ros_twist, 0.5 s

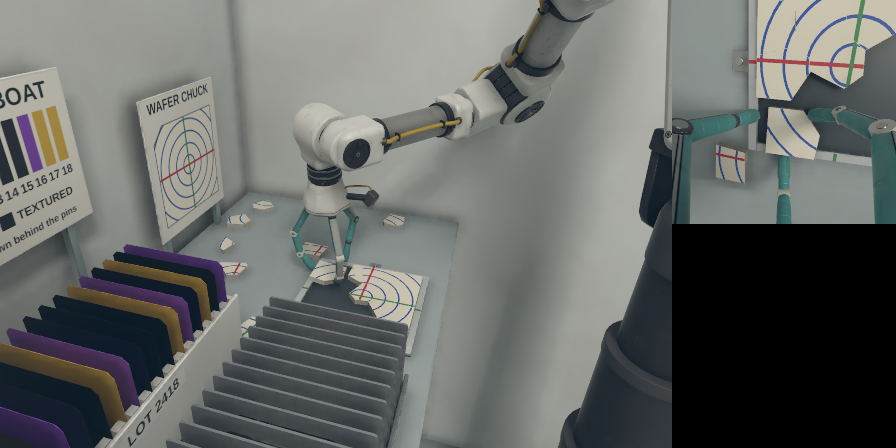R 280 -469 823, -9 -12 -99, 83 54 -14, 64, tips 0 -39 200, 33 19 200, -33 19 199. Base. Camera 458 304 1337, -21 -86 -47, -97 23 1

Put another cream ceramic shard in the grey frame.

twist: {linear: {x: -0.035, y: -0.015, z: 0.001}, angular: {x: 0.00, y: 0.00, z: 0.00}}
gripper: {position: 0.064}
thumb: {thumb_x: 0.000, thumb_y: 0.000, thumb_z: 0.000}
index: {index_x: 0.000, index_y: 0.000, index_z: 0.000}
middle: {middle_x: 0.000, middle_y: 0.000, middle_z: 0.000}
cmd_vel: {linear: {x: 0.000, y: 0.000}, angular: {z: 0.000}}
